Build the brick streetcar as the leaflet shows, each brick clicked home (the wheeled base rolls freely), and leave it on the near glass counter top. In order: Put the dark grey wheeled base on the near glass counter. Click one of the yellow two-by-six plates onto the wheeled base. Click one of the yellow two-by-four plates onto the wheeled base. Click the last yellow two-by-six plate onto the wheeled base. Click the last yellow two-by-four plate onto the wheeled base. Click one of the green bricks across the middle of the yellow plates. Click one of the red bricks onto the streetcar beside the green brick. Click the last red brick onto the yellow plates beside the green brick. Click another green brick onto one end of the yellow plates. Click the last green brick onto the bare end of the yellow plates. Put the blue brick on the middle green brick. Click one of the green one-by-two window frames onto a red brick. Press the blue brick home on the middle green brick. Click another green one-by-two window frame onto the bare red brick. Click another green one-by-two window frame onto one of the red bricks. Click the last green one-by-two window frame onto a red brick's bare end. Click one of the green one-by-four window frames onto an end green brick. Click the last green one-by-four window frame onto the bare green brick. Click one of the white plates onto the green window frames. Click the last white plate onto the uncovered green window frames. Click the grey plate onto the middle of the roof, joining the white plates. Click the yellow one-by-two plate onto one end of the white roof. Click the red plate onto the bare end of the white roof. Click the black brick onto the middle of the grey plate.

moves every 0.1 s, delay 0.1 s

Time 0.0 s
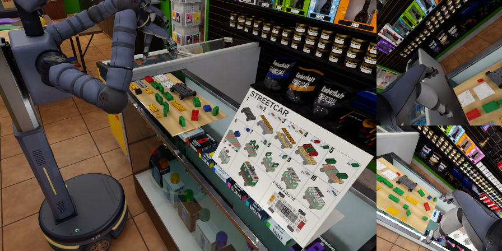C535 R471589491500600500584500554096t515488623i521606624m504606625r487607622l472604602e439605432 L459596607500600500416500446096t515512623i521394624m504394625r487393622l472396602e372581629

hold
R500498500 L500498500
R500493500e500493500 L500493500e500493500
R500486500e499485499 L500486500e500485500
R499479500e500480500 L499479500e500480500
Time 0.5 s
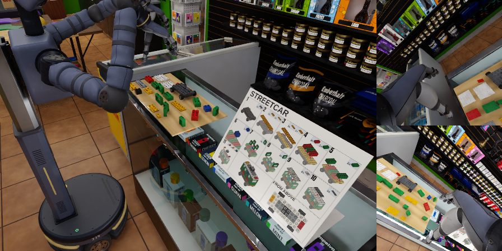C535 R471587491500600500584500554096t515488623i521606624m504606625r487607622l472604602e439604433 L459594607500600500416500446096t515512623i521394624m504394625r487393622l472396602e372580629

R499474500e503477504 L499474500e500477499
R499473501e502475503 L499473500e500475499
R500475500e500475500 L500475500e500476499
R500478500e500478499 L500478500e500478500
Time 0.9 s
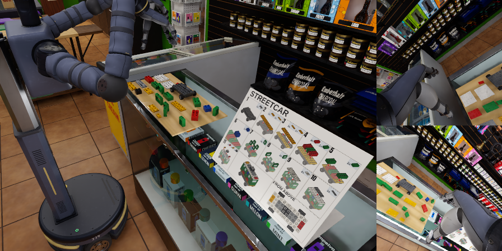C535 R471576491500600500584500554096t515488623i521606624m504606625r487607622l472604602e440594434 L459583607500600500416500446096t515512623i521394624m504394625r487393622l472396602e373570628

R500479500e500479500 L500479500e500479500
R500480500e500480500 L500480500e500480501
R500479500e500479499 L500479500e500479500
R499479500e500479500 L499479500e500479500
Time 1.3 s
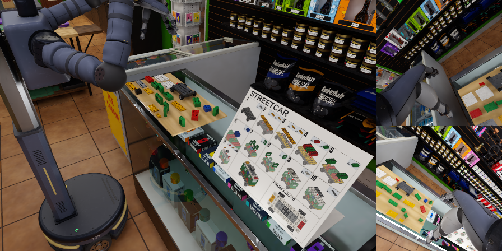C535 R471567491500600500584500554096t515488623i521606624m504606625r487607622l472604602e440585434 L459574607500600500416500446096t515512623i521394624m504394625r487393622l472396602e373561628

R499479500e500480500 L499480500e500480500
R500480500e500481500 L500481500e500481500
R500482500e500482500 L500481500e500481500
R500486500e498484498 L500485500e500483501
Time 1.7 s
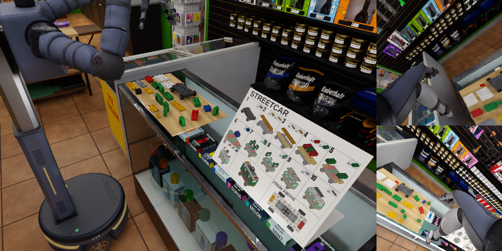C535 R471558491500600500584500554096t515488623i521606624m504606625r487607622l472604602e440576434 L459565607500600500416500446096t515512623i521394624m504394625r487393622l472396602e373552628

R500491500e497488495 L500491500e500489502
hold
hold
hold
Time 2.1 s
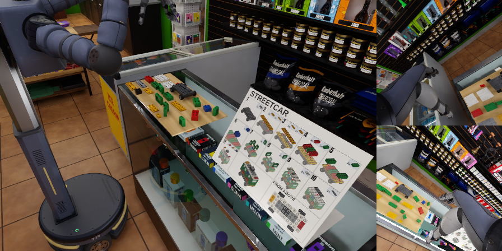C535 R471555491500600500584500554096t515488623i521606624m504606625r487607622l472604602e439571432 L459562607500600500416500446096t515512623i521394624m504394625r487393622l472396602e373547629

hold
hold
B500500499
B500500494
B500500487
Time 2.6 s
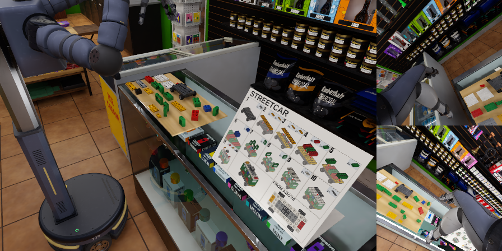C535 R471555491500600500584500554096t515488623i521606624m504606625r487607622l472604602e439571432 L459562607500600500416500446096t515512623i521394624m504394625r487393622l472396602e373547629

B500500480
R500500498 B500500473
L500500498 B500500467
B500500461
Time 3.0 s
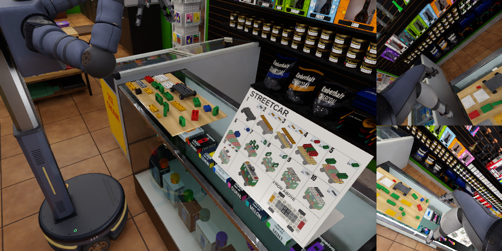C535 R469555483500600500587500549096t515488623i521606624m504606625r487607622l472604602e434571426 L464562600500600500413500451096t515512623i521394624m504394625r487393622l472396602e378547626

R499500499 B500500455
B500500449
L500500499 B500500444
B500500439
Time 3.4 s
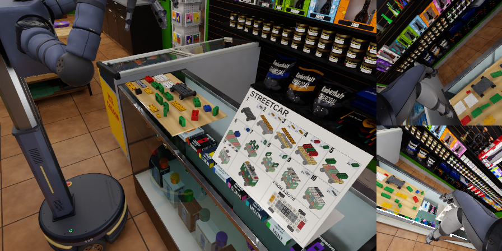C535 R463555465500600500593500538096t515488623i521606624m504606625r487607622l472604602e421571413 L473562582500600500407500463096t515512623i521394624m504394625r487393622l472396602e392547619

B500500434
R499499499 L500499499 B499500430
B499500426
R498499499 B500500423
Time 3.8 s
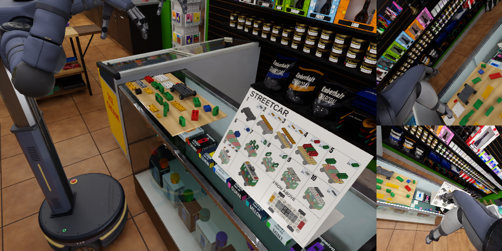C535 R450555440500600500598500519096t515488623i521606624m504606625r487607622l472604602e398571397 L482563552500600500402500481096t515512623i521394624m504394625r487393622l472396602e410547604

B500500420
B500500418
B500500415
B500500414
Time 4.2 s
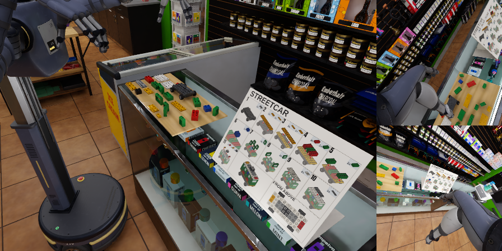C535 R427555413500600500600500495096t515488623i521606624m504606625r487607622l472604602e367571384 L485562515500600500400500505096t515512623i521394624m504394625r487393622l472396602e427547582

B500500413
L498499500 B500500414
B499500414
B499500415
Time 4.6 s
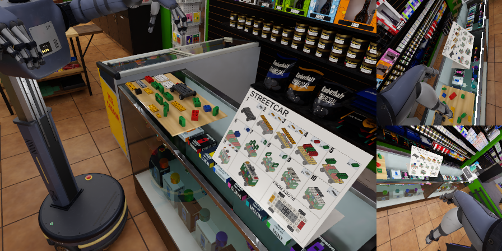C535 R397555391500600500595500470096t515488623i521606624m504606625r487607622l472604602e331571378 L479562475500600500405500530096t515512623i521394624m504394625r487393622l472396602e440547555

B500500416
B500500418
B500500420
B500500423
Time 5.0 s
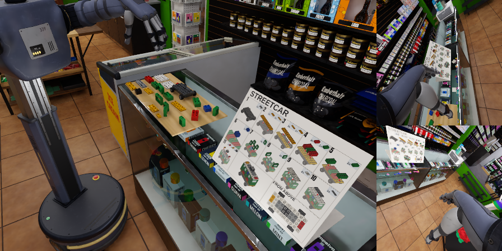C535 R362555378500600500585500447096t515488623i521606624m504606625r487607622l472604602e296571382 L463562439500600500415500553096t515512623i521394624m504394625r487393622l472396602e445547526

B500500427
B500500431
B500500435
R501500501 L501500501 B500500440
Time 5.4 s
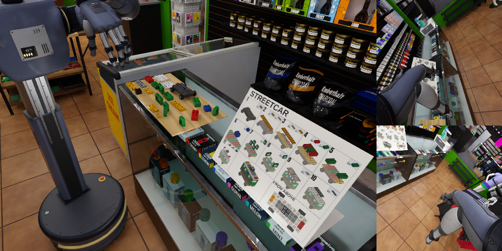C535 R330555373500600500571500430096t515488623i521606624m504606625r487607622l472604602e267571392 L442562411500600500429500570096t515512623i521394624m504394625r487393622l472396602e443547500

B500500446
B500500451
L502500501 B500500456
B499500463
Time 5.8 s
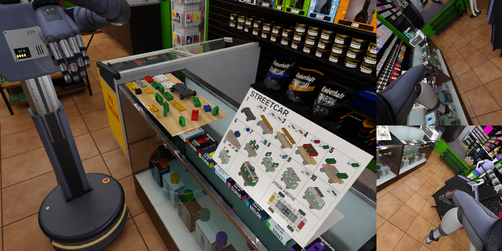C535 R306555375500600500559500419096t515488623i521606624m504606625r487607622l472604602e246571404 L422562393500600500441500581096t515512623i521394624m504394625r487393622l472396602e438547481

R501499501 B499500469
L501500502 B500500476
B500500482
R503500499 L502500501 B500500489
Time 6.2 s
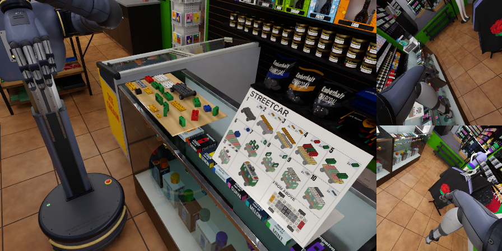C535 R292555378500600500551500414096t515488623i521606624m504606625r487607622l472604602e235571412 L409562385500600500449500586096t515512623i521394624m504394625r487393622l472396602e434547471

hold
B505500498
B514500497
B524500494
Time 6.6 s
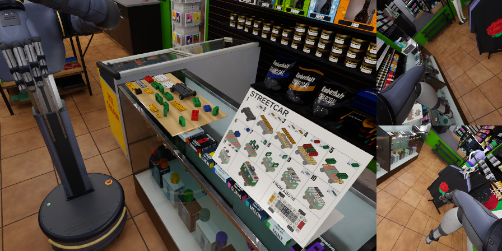C535 R290555378500600500549500413096t515488623i521606624m504606625r487607622l472604602e234571413 L407562384500600500451500587096t515512623i521394624m504394625r487393622l472396602e434547468

B533500491
B542499488
B550499486
B556499485
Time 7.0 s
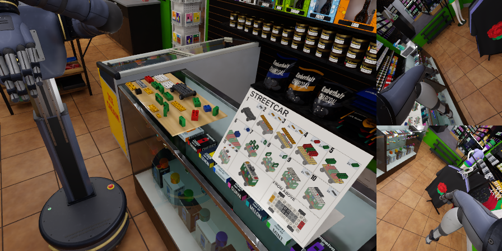C535 R293555368500600500547500412096t515488623i521606624m504606625r487607622l472604602e237571404 L410562370500600499453500589096t515512623i521394624m504394625r487393622l472396602e439547454

B560499485
B564499483
B567499482
B567499481
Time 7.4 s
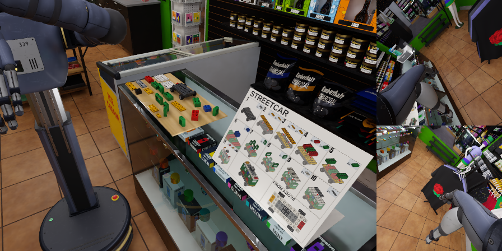C535 R297555347500600500542500409096t515488623i521606624m504606625r487607622l472604602e244571386 L415562344500600500458500591096t515512623i521394624m504394625r487393622l472396602e447547426

B566499481
B564499482
B560499483
B554499485
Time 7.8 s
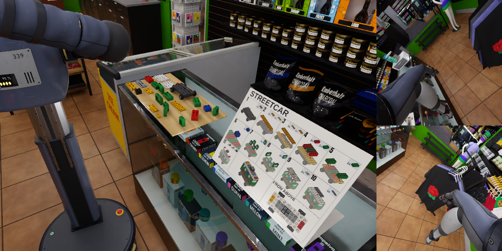C535 R301555323500600500537500407096t515488623i521606624m504606625r487607622l472604602e250571366 L418562313500600500463500593096t515512623i521394624m504394625r487393622l472396602e455547394

B547499487
B539499490
B531499492
B522500495
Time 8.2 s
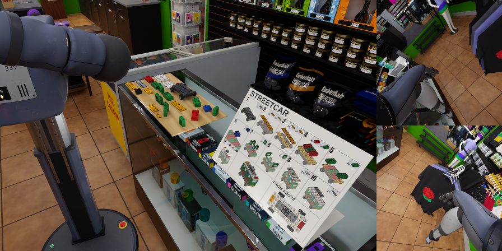C535 R303555306500600500533500406096t515488623i521606624m504606625r487607622l472604602e253571351 L419563291500600500467500594096t515512623i521394624m504394625r487393622l472396602e460547371

B512500498
B503500501
L500498504 B500500507
B499500515
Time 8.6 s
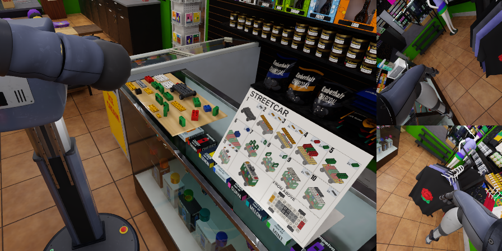C535 R304556300500600500533500405096t515488623i521606624m504606625r487607622l472604602e255571346 L420563285500600500467500595096t515512623i521394624m504394625r487393622l472396602e461547364

B500500523
B500500531
R503501498 L503501498 B501500540
R503500499 L503501500 B500500547
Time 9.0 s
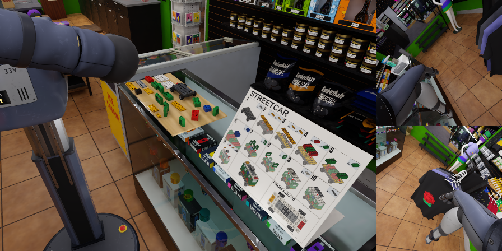C535 R312555298500600500539500408096t515488623i521606624m504606625r487607622l472604602e260571339 L429562289500600500462500592096t515512623i521394624m504394625r487393622l472396602e465547371

B500500554
L501499503 B501500560
B501500565
B501500570
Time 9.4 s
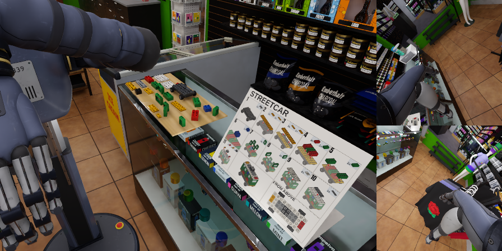C535 R334555291500600500552500415096t515488623i521606624m504606625r487607622l472604602e277571324 L451562301500600500448500585096t515512623i521394624m504394625r487393622l472396602e474547387

B501500575
R501500501 L501500501 B501500578
B501500581
R501499502 B501500583
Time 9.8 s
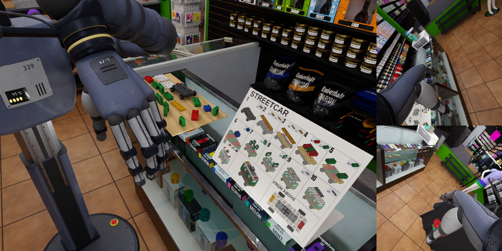C535 R367555287500600500570500428096t515488623i521606624m504606625r487607622l472604602e303571307 L479562322500600500430500572096t515512623i521394624m504394625r487393622l472396602e482547412

B501500584
B501500584
B501500584
B501500583
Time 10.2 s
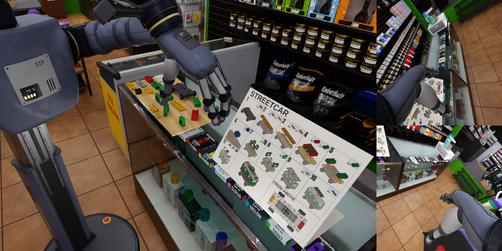C535 R403555292500600500585500448096t515488623i521606624m504606625r487607622l472604602e337571295 L503562354500600500415500552096t515512623i521394624m504394625r487393622l472396602e484547441

B501500581
B501500578
B501500574
B501500569
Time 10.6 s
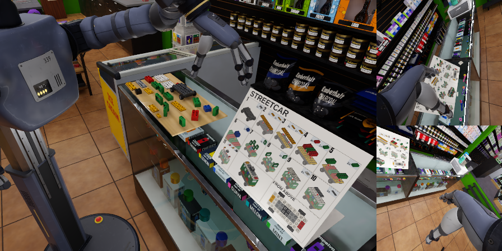C535 R437555304500600500595500470096t515488623i521606624m504606625r487607622l472604602e371571292 L518562389500600500405500530096t515512623i521394624m504394625r487393622l472396602e479547469

B500500564
B500500558
R498500499 B501500552
B501500545
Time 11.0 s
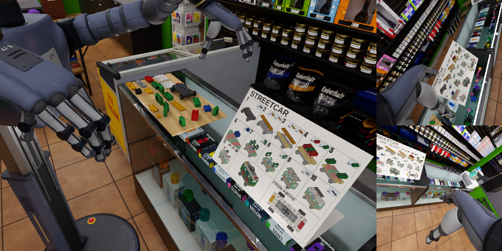C535 R460555320500600500599500489096t515488623i521606624m504606625r487607622l472604602e399571295 L524562419500600500401500511096t515512623i521394624m504394625r487393622l472396602e470547490

L500500499 B500500538
B500500530
R498499499 L499499498 B501500521
B501500513
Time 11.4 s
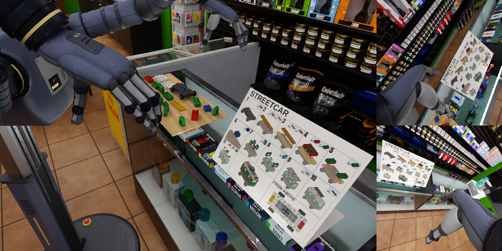C535 R473555332500600500600500500096t515488623i521606624m504606625r487607622l472604602e414571300 L525562437500600500400500500096t515512623i521394624m504394625r487393622l472396602e463547501

R499500498 L500500498
hold
hold
hold
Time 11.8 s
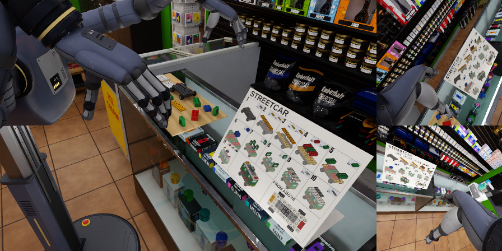C535 R475555334500600500600500503096t515488623i521606624m504606625r487607622l472604602e418571301 L525562441500600500400500497096t515512623i521394624m504394625r487393622l472396602e462547503

hold
hold
hold
Rt518509502i501507497m500503500r500501500
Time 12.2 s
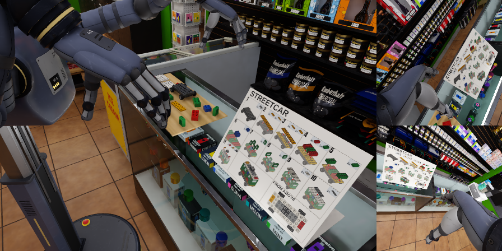C535 R475555334500600500600500503096t515488623i521606624m504606625r487607622l472604602e417571301 L525562440500600500400500497096t515512623i521394624m504394625r487393622l472396602e462547503

Rt548539497i502520490m500516497r499508497l499502499
Rt558569479i504529482m500529491r498521491l496506496
Rt535587459i505530476m500537482r497525486l492512490
Rt497577456m501529481r496526482l491514488
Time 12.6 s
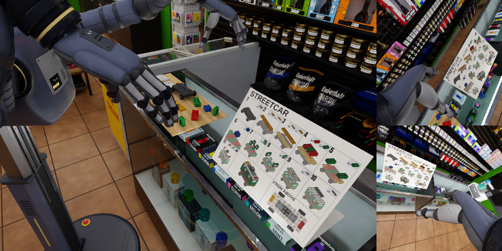C535 R475555334500600500600500503076t573539613i524630611m504630620r486622616l469608600e417571301 L525562440500600500400500497096t515512623i521394624m504394625r487393622l472396602e462547503

Rt481547472l492513487
Rt483519490i500503496r499506495l496505495
Rt493503501i497493507m499494505r500499501l498502497
Rt495488509i491463523m499453523r501476515l500492506
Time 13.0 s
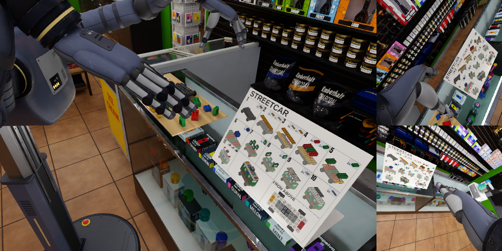C535 R475555334500600500600500503030t561600577i526639602m505652604r483642601l461620589e417571301 L525562440500600500400500497096t515512623i521394624m504394625r487393622l472396602e462547503

Rt488474512i492431525m500409506r504426513l505459516
Rt477461507i496423513m502407466r506406476l514428496
Rt468456494i499450501m502445453r506432449l516432463
Rt477470492i499479497r502475455l504464457
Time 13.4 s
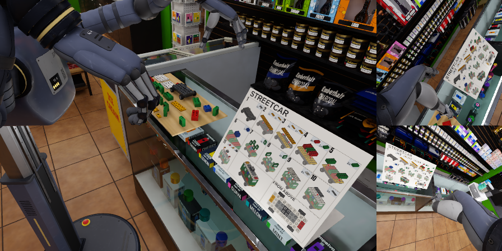C535 R475555334500600500600500503000t541569588i517563628m505550596r488550599l473557598e417571301 L525562440500600500400500497096t515512623i521394624m504394625r487393622l472396602e462547503

Rt487483496i500495499m501497491r501497481l505493474
Rt494497498i500497499m500499494r500500494
Rt497498498i501495498l501501497
Rt498498498i500496499r500500499 L500501499499500500500
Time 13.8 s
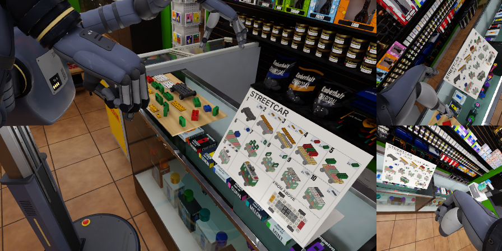C535 R475555334500600500600500503000t522546582i517551625m506543576r490540566l477538561e417571301 L525562440500600500400500497096t515512623i521394624m504394625r487393622l472396602e462547503

Ri500497499 L499504496496500502500
Ri500499500 L499509493492501503500
L498513489487501505500e502512506
L497516485483501507500e501515509
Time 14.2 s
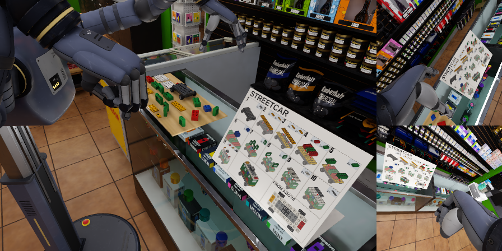C535 R475555334500600500600500503000t521544580i517548625m506543574r490540566l478539560e417571301 L525565438497600492400497498096t515512623i521394624m504394625r487393622l472396602e462549504

L495518482479501509500e501520511
L493518478474500512500e502525510
L492515477469498514500e501529513
L491512477466496517500e499532515
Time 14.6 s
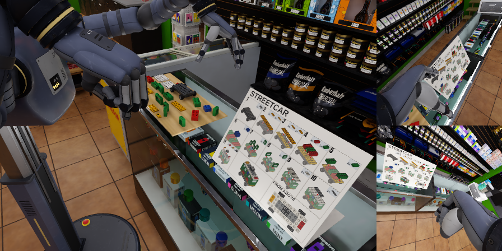C535 R475555334500600500600500503000t521544580i517548625m506543574r490540566l478539560e417571301 L522572428482590459402481502096t515512623i521394624m504394625r487393622l472396602e463557508

L490507479462494521500e497537516
L491500484459492524500e494540518
L495493492456490528500e491542519
L500487501454488532500e487544520
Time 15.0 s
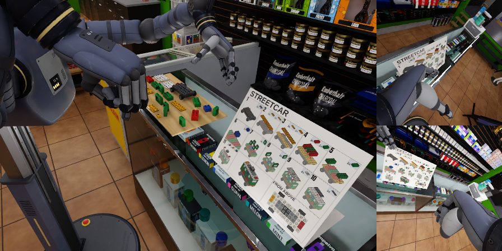C535 R475555334500600500600500503000t521544580i517548625m506543574r490540566l478539560e418571301 L517572418466545417412455511096t515512623i521394624m504394625r487393622l472396602e462572514

L507484514452485536500e483546521
L515483529451483539500e479546522
L524486546449482542500e474545523
L531495563448481545500e470545522
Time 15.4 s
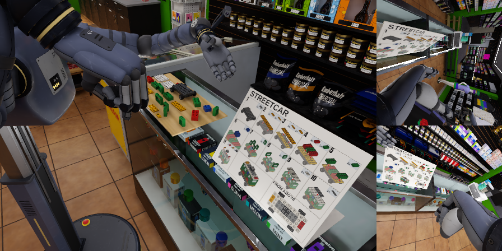C535 R475555334500600500600500503000t521544580i517548625m506543574r490540566l478539560e417571301 L522562425486464408439430537096t515512623i521394624m504394625r487393622l472396602e455591523

L536508578447481548500e465543522
L538524592446480549500e461539522
L535542602446479550500e458535522
L527561607445478550500e455532522
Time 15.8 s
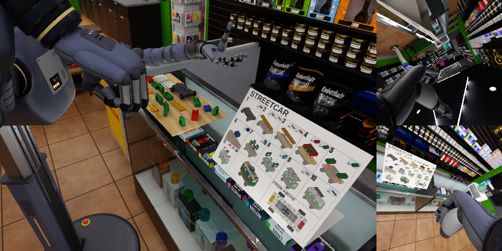C535 R475555334500600500600500503000t521544580i517548625m506543574r490540566l478539560e417571301 L540566462551423462471443577096t515512623i521394624m504394625r487393622l472396602e441608533

L514577608445477548500
L499591604446476547500
L483599596447474545500
L467599586449472542500
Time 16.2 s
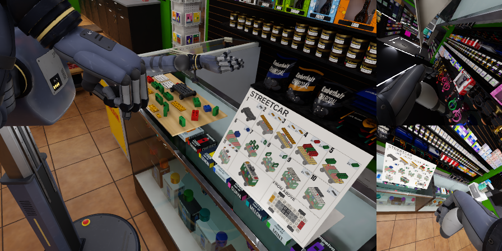C535 R475555334500600500600500503000t521544580i517548625m506543574r490540566l478539560e418571301 L546603510592478533464493593096t515512623i521394624m504394625r487393622l472396602e422619543

L457588574450471538500
L453566563453469532500
L456543551457469525500e476493514
L461524541461469519500e483488514
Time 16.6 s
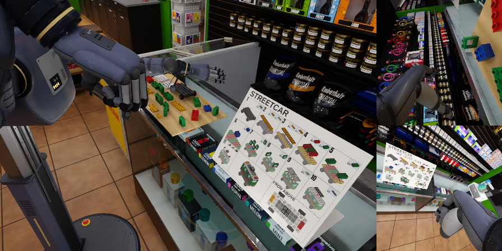C535 R475555334500600500600500503000t521544580i517548625m506543574r490540566l478539560e418571301 L527639541562555555425523562096t515512623i521394624m504394625r487393622l472396602e404621550

L466511533466469515500e489487513
L470503526470471511500e492488511
L472499522473472509500e493488510
L474496518476473508500e494488509
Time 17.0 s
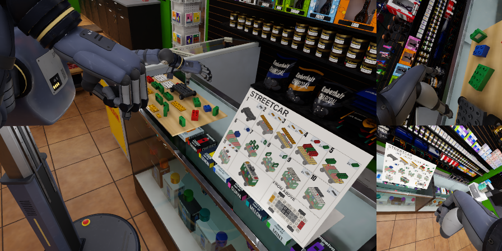C535 R475555334500600500600500503000t521544580i517548625m506543574r490540566l478539560e417571301 L511645553527589538404524511096t515512623i521394624m504394625r487393622l472396602e398615556

L476496514480475507500e495489508
L478495512483478506500e495490507
L480494509485480505500e496491506
L483494507487482504500e497492505
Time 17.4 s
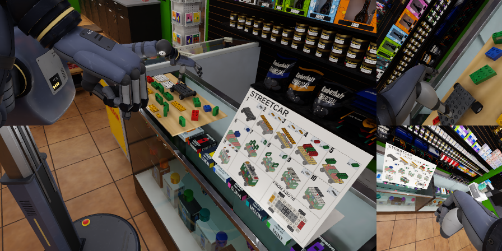C535 R475555334500600500600500503000t521544580i517548625m506543574r490540566l478539560e417571301 L501644559508598516405513471096t515512623i521394624m504394625r487393622l472396602e395611559

L486494505490485504500e498494504
L488495504492488503500e498494504
L491496503494491502500e498495503
L493498502496494502500
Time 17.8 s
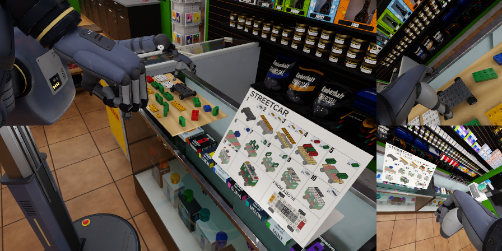C535 R475555334500600500600500503000t521544580i517548625m506543574r490540566l478539560e417571301 L494641560502600503413503451096t515512623i521394624m504394625r487393622l472396602e394608561

L496498501498497501500
hold
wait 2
Lm500501500
Li498500500m500515500r500508501l500502501
